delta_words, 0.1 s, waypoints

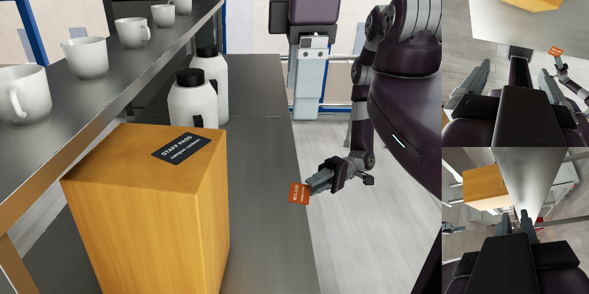R 231 545 676, -83 0 -55, 0 100 0, 22. L 101 153 387, 0 100 0, 12 0 99, 94. Camera 546, -2 52 86, 100 4 0

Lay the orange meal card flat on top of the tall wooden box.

R near 1 tipright 1 L right 0
